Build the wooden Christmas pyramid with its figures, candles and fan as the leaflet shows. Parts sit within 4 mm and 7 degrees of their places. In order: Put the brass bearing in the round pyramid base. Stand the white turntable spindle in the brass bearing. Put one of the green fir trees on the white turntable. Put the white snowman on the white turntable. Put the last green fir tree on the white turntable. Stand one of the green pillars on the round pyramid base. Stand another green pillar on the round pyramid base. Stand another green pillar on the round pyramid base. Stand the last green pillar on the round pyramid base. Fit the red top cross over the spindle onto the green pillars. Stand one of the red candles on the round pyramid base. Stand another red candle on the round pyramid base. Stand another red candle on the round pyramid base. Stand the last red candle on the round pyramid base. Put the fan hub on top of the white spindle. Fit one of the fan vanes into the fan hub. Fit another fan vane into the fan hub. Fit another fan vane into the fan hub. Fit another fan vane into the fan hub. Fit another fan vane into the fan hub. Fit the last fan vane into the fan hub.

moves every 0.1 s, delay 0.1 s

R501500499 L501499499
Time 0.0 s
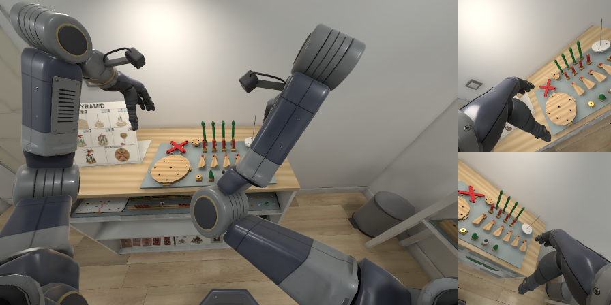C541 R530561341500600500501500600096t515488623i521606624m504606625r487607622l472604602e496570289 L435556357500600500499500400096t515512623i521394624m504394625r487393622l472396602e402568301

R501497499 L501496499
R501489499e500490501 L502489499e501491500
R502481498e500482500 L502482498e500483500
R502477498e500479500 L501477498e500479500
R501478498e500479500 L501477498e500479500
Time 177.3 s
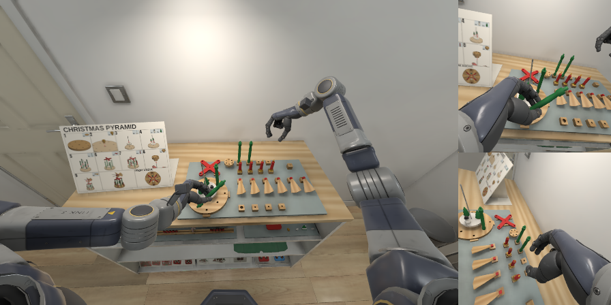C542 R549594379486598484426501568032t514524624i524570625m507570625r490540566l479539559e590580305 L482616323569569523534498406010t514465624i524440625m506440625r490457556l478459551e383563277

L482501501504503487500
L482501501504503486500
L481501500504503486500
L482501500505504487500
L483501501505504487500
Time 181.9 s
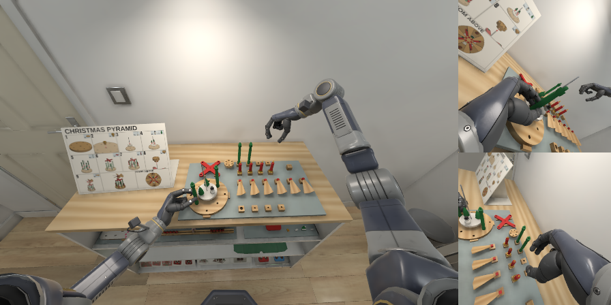C542 R548595378486598484427501568032t514524624i524570625m507570625r490540566l479539559e588580303 L465630331594500533533500406010t514465624i524440625m506440625r490457556l478459551e393610223

L500503498
L501503498e498499504
L501503499
L500502499
L500499499
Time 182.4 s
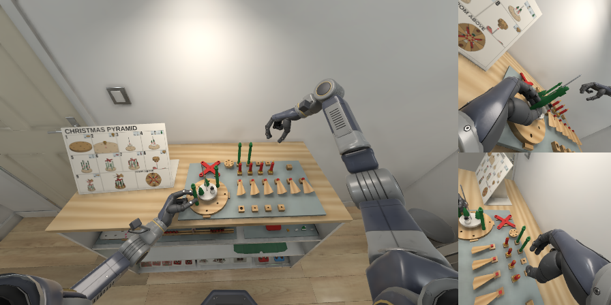C542 R548595378486598484427501568032t514524624i524570625m507570625r490540566l479539559e588580303 L465632330594499533533501406010t515465624i523440625m507440625r490457556l478459551e392610224

hold
hold
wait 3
Lt502484495i499508497m499509496
Lt501494499i500503499m500503499
Lt500501500i500499500m500499500
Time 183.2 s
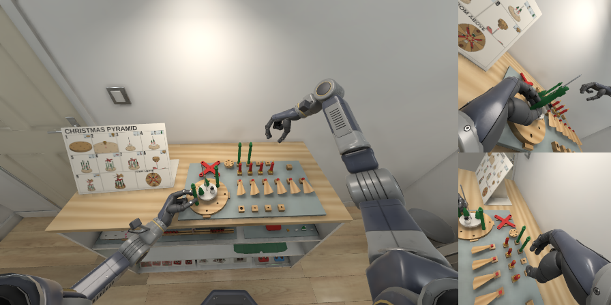C542 R548595378486598484427501568032t514524624i524570625m507570625r490540566l479539559e588580303 L465632330594500533533500406010t515465624i523441625m507440625r490457556l478459551e392610224

Lt500502500i500498500m500498500
Lt500502500i500497500m500497500
Lt500503500i500496500m500496500
Lt500510500i500489500m500490500r500501502l500501503
Lt500510500i500491500m500491500r500502506
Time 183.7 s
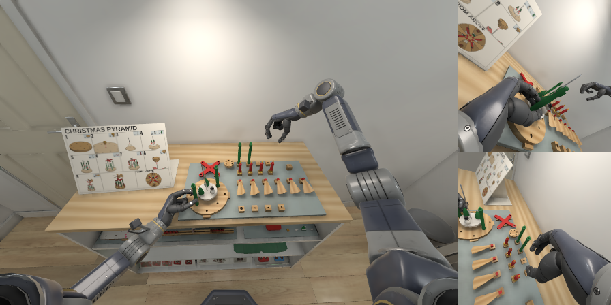C542 R548595378486598484427501568032t514524624i524570625m507570625r490540566l479539559e588580303 L465632330594500533533500406019t515469625i524436625m507436626r490457556l478459551e392610224

Lr500501505l501502506
Li500498500r500501503
Lr501502503l500500503
Lr501502503l500500502
Lr500501503
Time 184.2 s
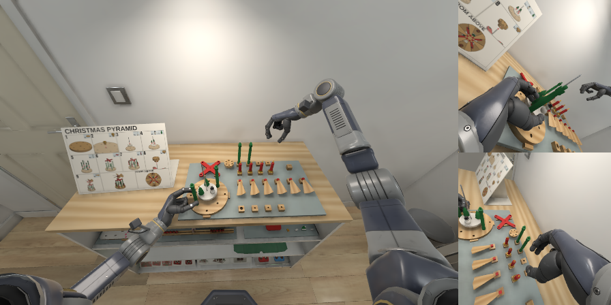C542 R548595378486598484427501568032t514524624i524570625m507570625r490540566l479539559e588580303 L465632330594500533533500406035t514478625i524428625m507428626r490460562l478461557e392610224

Lr500499503l501501502
Lr500499501
Lr500499501
hold
hold
L497499497
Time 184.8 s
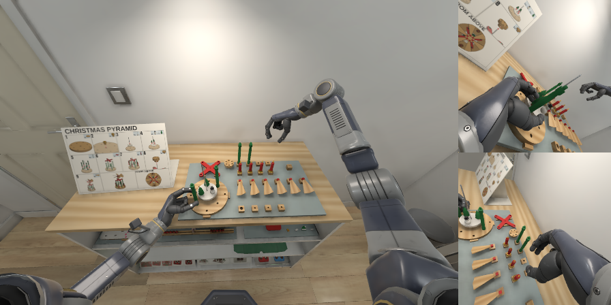C542 R548595378486598484427501568032t514524624i524570625m507570625r490540566l479539559e588580303 L465632330594500533533500406036t514479625i524428625m507428626r490460566l479461560e392610224

L494498496
L489497495
L485496494
L485495495
L487493496
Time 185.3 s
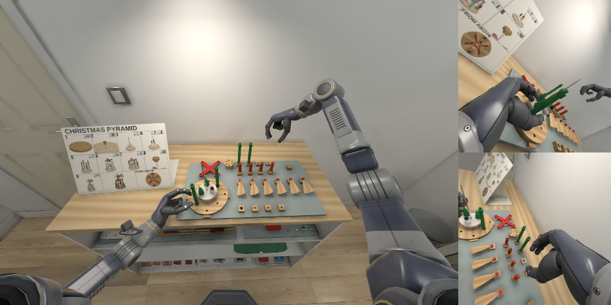C542 R548595378486598484427501568032t514524624i524570625m507570625r490540566l479539559e588580303 L459630328594500533533500406036t514479625i524428625m507428626r490460566l479461560e389605222

L489484501499502504500
L491474506498503508500
L494467510497503509500
L496462512497503510500
L498461512497504511500
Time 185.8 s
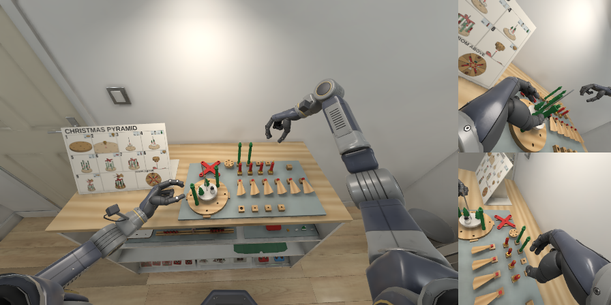C542 R548595378486598484427501568032t514524624i524570625m507570625r490540566l479539559e588580303 L454616332595514528528500404036t514479625i524428625m507428626r490460566l479461560e378588228

L500462512497504511500
L504466514497503510500
L509472516498503508500
L515479519499502505500
L519485523499501503500
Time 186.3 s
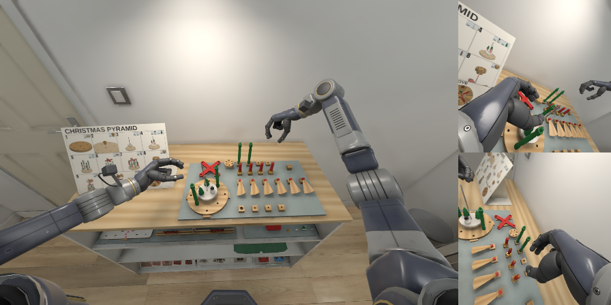C542 R548595378486598484427501568032t514524624i524570625m507570625r490540566l479539559e588580303 L458600341593532521522500402036t514479625i524428625m507428626r490460566l479461560e372563245

L522489525500500502500
L524492526500500502500
L525493527500500502500
L525493528500500502500
L526495527500500502500
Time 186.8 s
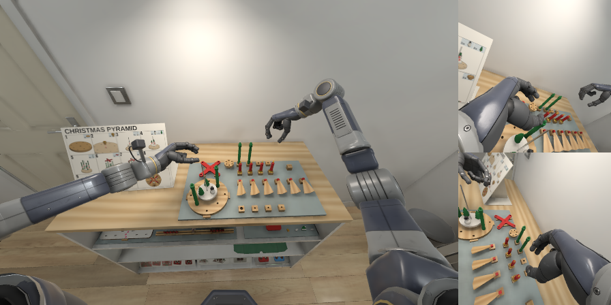C542 R549596379486598484426501568032t514524624i524570625m507570625r490540566l479539559e590581304 L472597356591535520521500402036t514479625i524428625m507428626r490460566l479461560e377563263

L526498526
L525503525500501500500
L524509524500503499500
L523515523500504498500
L523519522501505497500
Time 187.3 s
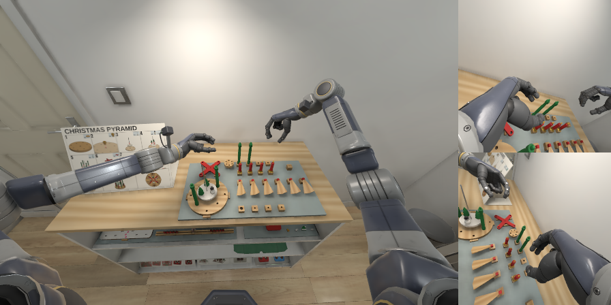C542 R549596379486598484426501568032t514524624i524570625m507570625r490540566l479539559e590581304 L486599371592536516517500402036t514479625i524428625m507428626r490460566l479461560e387565283

L523520522501505497500
L523520522500504497500
L523520522500504497500
L523520521501504497500e531517523
L521520519501504498500
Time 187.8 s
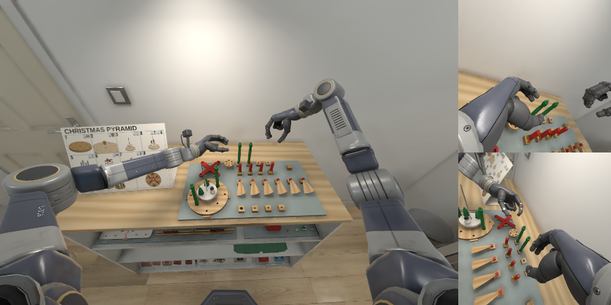C542 R549596379486598484426501568032t514524624i524570625m507570625r490540566l479539559e590581304 L500612385595529506507500400036t514479625i524428625m507428626r490460566l479461560e404574300

L518519515500504498500
L514517509500504498500
L510514504500503498500
L506511501501502499500
L503507500501502500500
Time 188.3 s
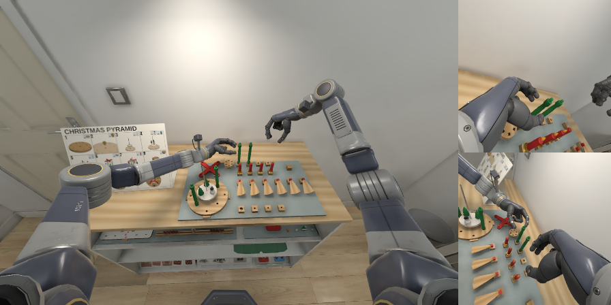C542 R549596379486598484426501568032t514524624i524570625m507570625r490540566l479539559e590581304 L507621390597526499499500400036t514479625i524428625m507428626r490460566l479461560e415579306

L501503499500501500500
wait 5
L499499499
hold
hold
L502500499
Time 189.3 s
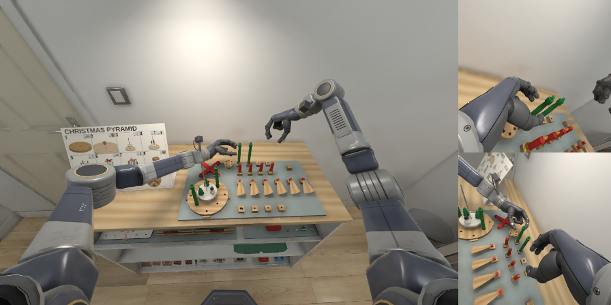C542 R549596379486598484426501568032t514524624i524570625m507570625r490540566l479539559e590581304 L508622390597526498498500400036t514479625i524428625m507428626r490460566l479461560e416580306

L504501500
L507503500
L509503499
L509503498
L506502498
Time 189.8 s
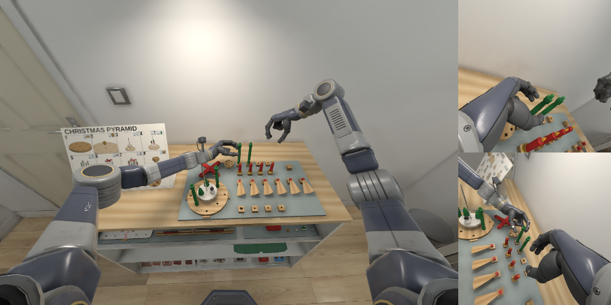C542 R549596379486598484426501568032t514524624i524570625m507570625r490540566l479539559e590581304 L512624390596526498498500400036t514479625i524428625m507428626r490460566l479461560e419581307

hold
L500500499
Lt501495500i500504500m499505500
Lt501494500i500505500m499506500
L500499498t500494500i500505500m500506500
Lt500495500i500505500m500506500
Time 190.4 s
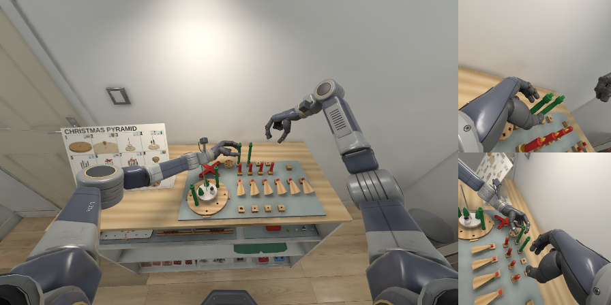C542 R549596379486598484426501568032t514524624i524570625m507570625r490540566l479539559e590581304 L512624391597526498498500400029t515475625i524431625m506432626r490460566l479461560e420582308

Lt500495500i500505500m500506500
Lt500495500i500505500m500506500
Lt500495500i500505500m500506500
Lt500495500i500505500m500506500
Lt500499500i500506500m500501500
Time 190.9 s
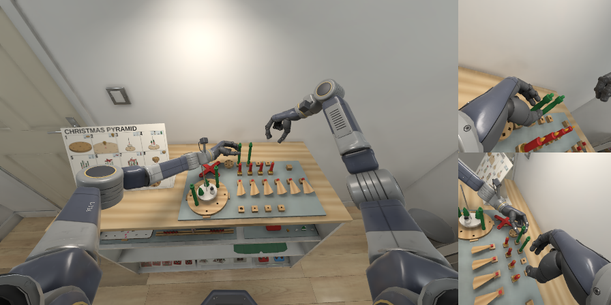C542 R549596379486598484426501568032t514524624i524570625m507570625r490540566l479539559e590581304 L512624390597526498498500400013t515468625i524439626m506440626r490460566l479461560e420582308

Li500504500m500500499
Lt501489497i499503499m500506497l500499499
Lt502481494i498506497m499509496r500500497l500500498
Lt502476491i498509496m499511495l501500497
Lr500500497l501500497
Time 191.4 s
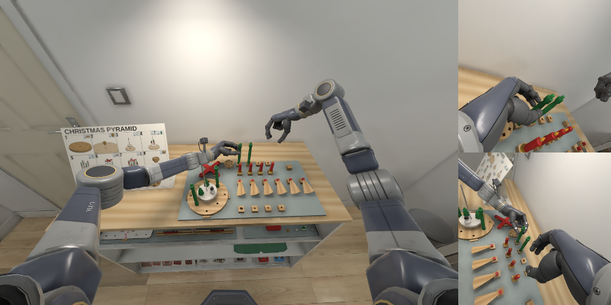C542 R549596379486598484426500568032t514524624i524570625m507570625r490540566l479539559e590581304 L512624390597526498498500400010t515467625i524441626m506442626r490460565l479461559e420582308

Lt502479492i499510496m500511495r500500497
L500498499r500500497l500500498
L501497499i498510496r500500497l500500498
L500496499r500500497l500500498
L500496498l500499498
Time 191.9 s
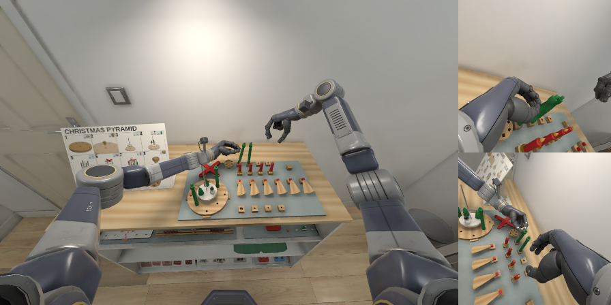C542 R549596379486598484426501568032t514524624i524570625m507570625r490540566l479539559e590581304 L513624391596526498498500400000t516455621i523446623m506449623r490460560l479461555e420582308

L500500499t499505504i501500502m500501503r500500507l500500505
hold
Lt499502502i501501501
Li500501500m500501500l500500502
L499499498t500490496i499505498m499505497r499499499l500500499
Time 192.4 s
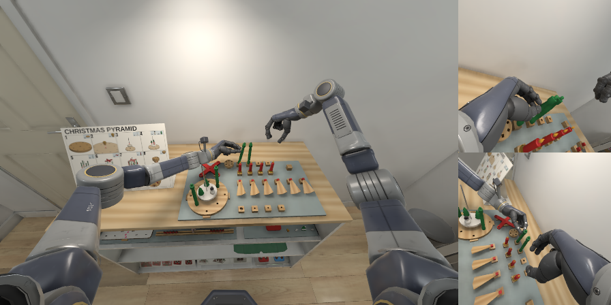C542 R549596379486598484426501568032t514524624i524570625m507570625r490540566l479539559e590581304 L513624391597526498498500400000t516459625i524446625m506449626r491460566l479461559e420581308

Lt500489496r500500498
Lt500499499i500498500m500497499
Lt500513501i501489501m501486501r500500501l500500501
Lt499520501i502484501m501481500
Lt499518501i500485500m500484500
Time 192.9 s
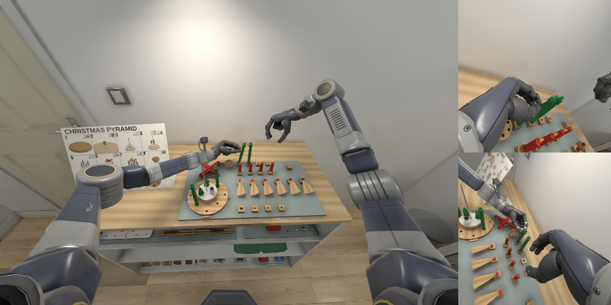C542 R549596379486598484426500568032t514524624i524570625m507570625r490540566l479539559e590581304 L513624391597526498498500400000t516458623i524444625m506446625r490460565l479461558e420581308

Lm500491500
Lt500504500
hold
hold
hold
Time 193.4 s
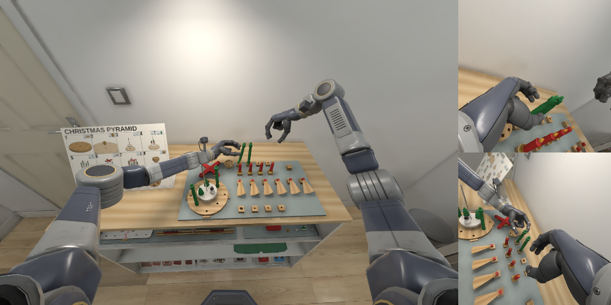C542 R549596379486598484426500568032t514524624i524570625m507570625r490540566l479539559e590581304 L513624391597526498498500400032t515476624i524429625m506430625r490460566l478461559e420581308

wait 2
L501500498
L503500498
L504500498
L505500498
L506500498
L505500498
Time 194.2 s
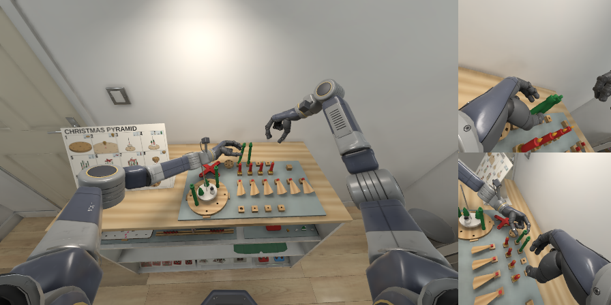C542 R549596379486598484426501568032t514524624i524570625m507570625r490540566l479539559e590581304 L515624390597526498498500400032t515476624i524429625m506430625r490460566l478461559e421582308

L504500498
L503499498
hold
L500499498
hold
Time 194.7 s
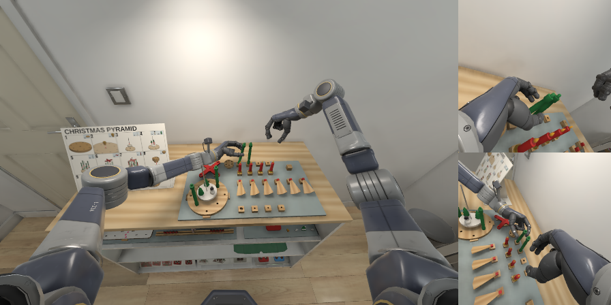C542 R549596379486598484426500568032t514524624i524570625m507570625r490540566l479539559e590581304 L517624390597526498498500400032t515476624i524429625m506430625r490460566l478461559e422583308

hold
Lt500495500i500504500m500504500
Lt500494500m500505500
Lt500494500i500504500m500505500
Lt500495500i500505500m500505500
Lt500496500m500505500
Lt500496500i500505500m500505500
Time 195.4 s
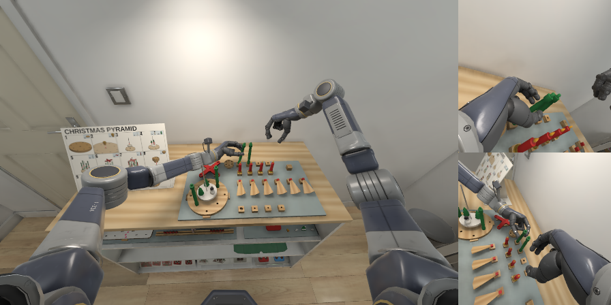C542 R549596379486598484426500568032t514524624i524570625m507570625r490540566l479539559e590581304 L517624390597526498498500400020t515470624i524434625m506435625r490460566l478461559e422583308

Lt500496500i500505500m500505500
Lt500498500i500505500m500501500
Lt500500499i500505500
Lt500494498i499501499m500503498
Lt501487496i499504498m499506497r500500498l501500498
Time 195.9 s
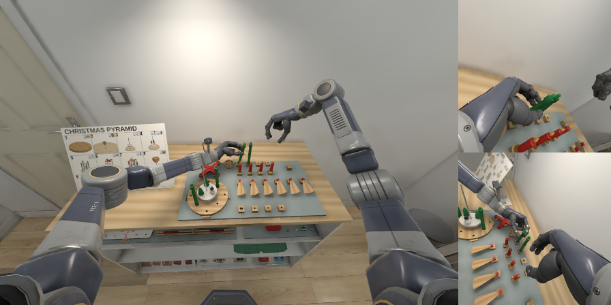C542 R549596379486598484426500568032t514524624i524570625m507570625r490540566l479539559e590581304 L517624390597526498498500400014t515468625i524440626m506439626r490460566l478461559e422583308

Lt502481494i498506497m499509496r500500497
Lt502482494i498508498l501500497
Lr500500497
L500499499i499508497r500500497l501500498
L500498499l500500498
